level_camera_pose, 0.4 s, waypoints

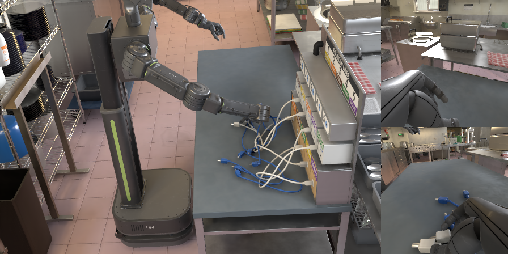R 142 1136 1743, -61 72 33, 48 0 88, 15, tips 12 20 105, 12 59 106, 6 36 63, -8 34 56, -18 33 50. L 81 950 2282, 41 76 -50, -78 0 -63, 17, tips 13 -19 104, 13 -60 105, 5 -37 62, -8 -34 56, -18 -33 50. Base. Camera 1178, -5 55 83, 100 9 0
R536784686439572533548500588015t500500500i500500500m500500500r500500500l500500500 L520737821541576450422500437017t500500500i500500500m500500500r500500500l500500500 B500500500

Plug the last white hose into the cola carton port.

R528787688443580518529500596014i500499500 Li500501500l500500501
